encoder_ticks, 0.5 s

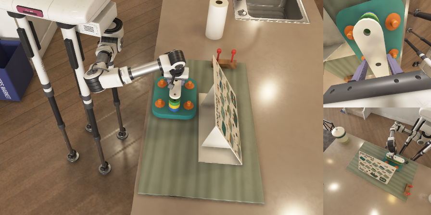R joints 81 99 -72 106 -57 99 -71, 635 -134 149, -8 33 -94, -97 -23 0, 53. Torso joints 635. Base. Camera 907 -1192 1226, -20 62 -76, 95 32 1
2964,3170,1227,3253,1402,3169,1239,53,635,0,0,2048

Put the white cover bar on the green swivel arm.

2968,3160,1217,3261,1390,3161,1236,44,635,0,0,2048
